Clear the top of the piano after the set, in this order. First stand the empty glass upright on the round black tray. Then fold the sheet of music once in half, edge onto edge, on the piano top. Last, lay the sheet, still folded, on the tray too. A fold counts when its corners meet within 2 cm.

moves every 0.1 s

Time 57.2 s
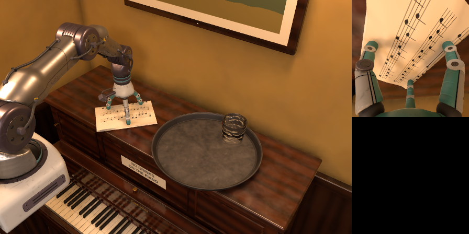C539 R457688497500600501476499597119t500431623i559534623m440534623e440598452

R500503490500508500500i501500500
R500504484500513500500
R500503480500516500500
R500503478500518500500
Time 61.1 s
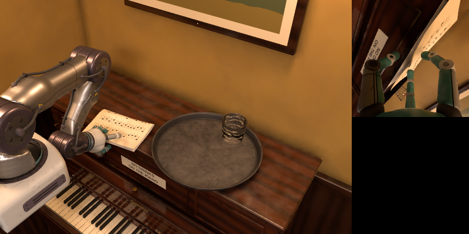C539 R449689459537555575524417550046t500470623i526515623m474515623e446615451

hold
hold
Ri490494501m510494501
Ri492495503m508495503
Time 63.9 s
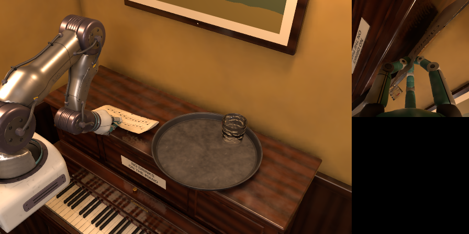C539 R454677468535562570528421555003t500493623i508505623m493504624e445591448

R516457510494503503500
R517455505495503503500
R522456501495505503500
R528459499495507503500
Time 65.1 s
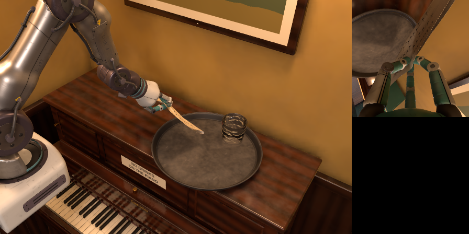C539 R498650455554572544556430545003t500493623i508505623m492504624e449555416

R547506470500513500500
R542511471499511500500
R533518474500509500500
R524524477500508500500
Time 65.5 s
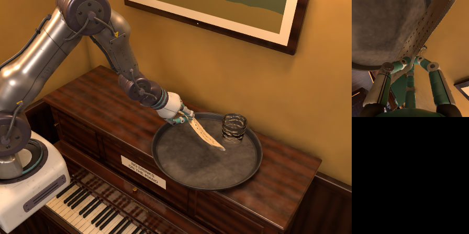C539 R513655445559572535562431537003t500493623i508505623m492504624e458560412

R515524482500506500500
R510518486
R505510492500502499500
hold
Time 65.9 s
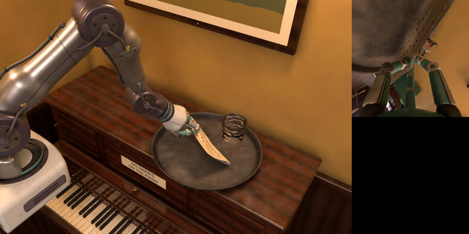C539 R517662441561572533564431534003t500493623i508505623m492504624e464566412

hold
hold
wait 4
R504507501500500499500
R508514503501500498500
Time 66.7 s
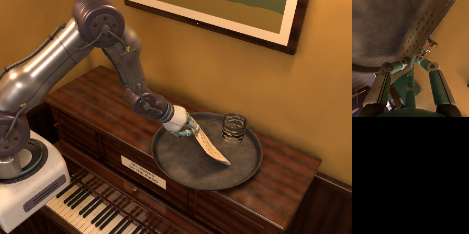C539 R517662441561572533563430534003t500493623i508505623m492504624e465567412

R507521503500500500500
R503524501498500503500
R497526499496500508500
R494524497494500511500
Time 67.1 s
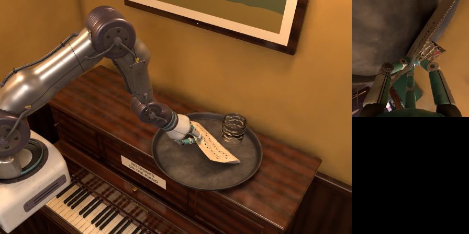C539 R518672442558575531566434535003t500493623i508505623m492505624e469574414

R494519496492500514500
R496513497491500516500
R498508498491500517500
R499506498491500518500
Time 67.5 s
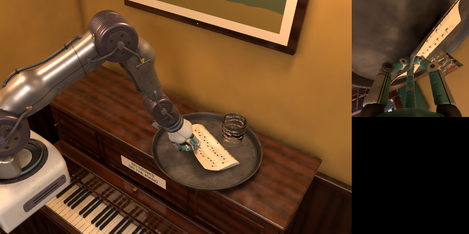C539 R516679440541589522578453542003t500493623i508505623m492505624e470576415

R499505498491500518500
R499505499491500517500
R499505499492500515500
R499504499493500513500
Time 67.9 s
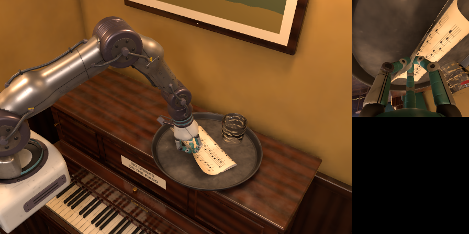C539 R516681440519598510586478546003t500493623i508505623m492505624e472581416

R499503498496500508500
hold
hold
R499499499500500500500
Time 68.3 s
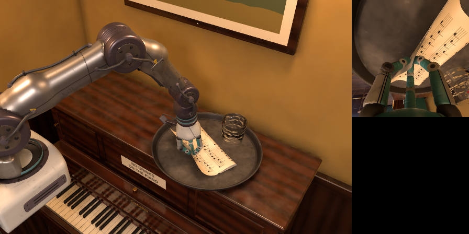C539 R515682440512599507587486547003t500493623i508505623m492505624e473584416

hold
hold
hold
Rt500486500i510506500m490506499
Rt500471499i523513499m477513498
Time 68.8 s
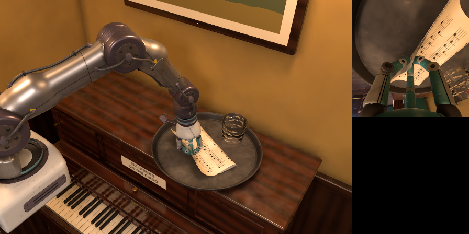C539 R515682440512599506587486547007t500491623i509505623m491505624e473584416

Rt500462499i532518499m468519498
Rt500463499i533519499m467519499
Rt500466500i532519500m467519500
Rt500476500i523513499m477513500
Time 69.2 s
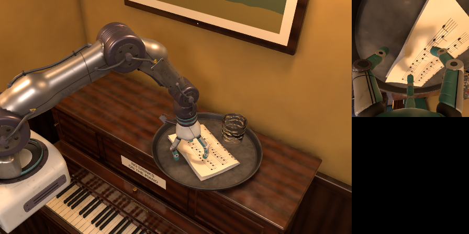C539 R515682440512599506587486547095t500445623i547527624m454527624e473584416

hold
Rt500495500
Ri502501500
hold
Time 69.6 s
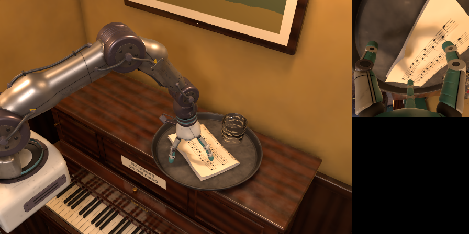C539 R515682440512599506587486547119t500431623i559534623m441534623e473584416

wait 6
R499499499
hold
hold
R499500499
hold
hold
R500490499
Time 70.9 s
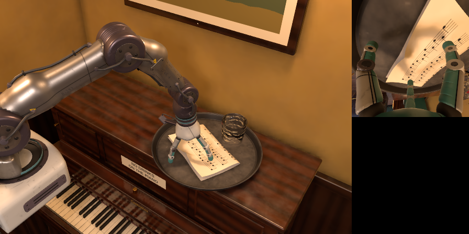C539 R515682440512599506587486547119t500431623i560535623m441534623e473583416

R499480499
R497471498
R494466496
R487462492
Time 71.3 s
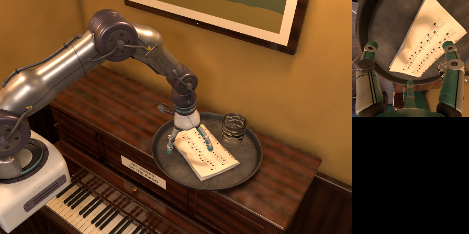C539 R514670439512599507587486547119t500431623i560535623m441534623e470576415

R480460488
R474459485
R471458483
R470459483
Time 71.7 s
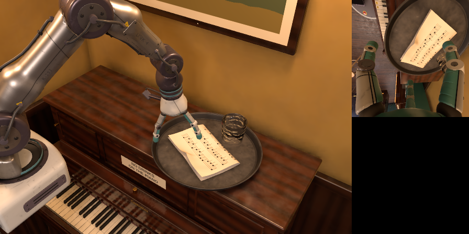C539 R503653434513599507587485547119t500431623i560535623m441534623e460560409

R471462484
R477471487
R485480491
R493490495
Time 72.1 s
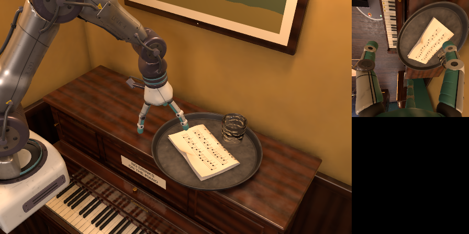C539 R495642429513599507587485547119t500431623i560535623m441534623e449550404

R498496498
hold
hold
hold
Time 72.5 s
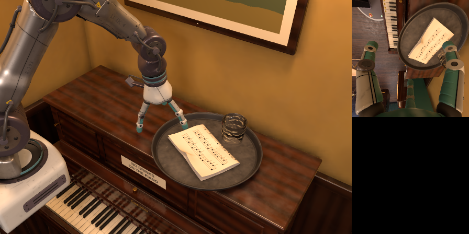C539 R495642429512599507587486547119t500431623i560535623m441534623e448550403

hold
hold
hold
hold
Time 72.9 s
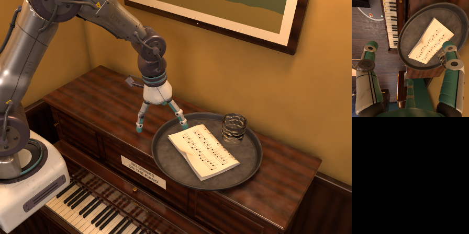C539 R495642429512599507587486547119t500431623i560535623m441534623e448550403

hold
hold
hold
hold
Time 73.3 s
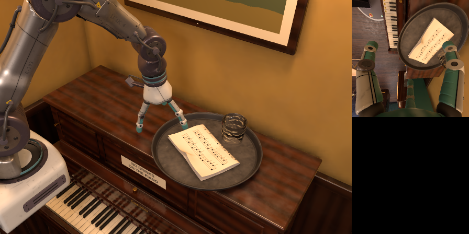C539 R495642429512599507587486547119t500431623i560535623m441534623e448550403

done
